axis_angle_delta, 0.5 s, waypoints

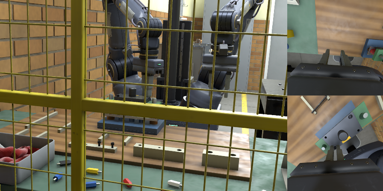R 367 -7 135, 0 0 -100, -57 -83 0, 8. L 414 239 165, 0 0 -100, 0 -100 0, 37. Base. Camera 1566 296 376, -95 -25 -20, -26 96 4

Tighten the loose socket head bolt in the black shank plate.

right position: 0.0 0.0 -0.1; rotation: 0.00 -0.01 -1.00 62.8; gripper: 2.4
left position: 0.0 0.0 0.0
base: 0.0 0.0 0.0
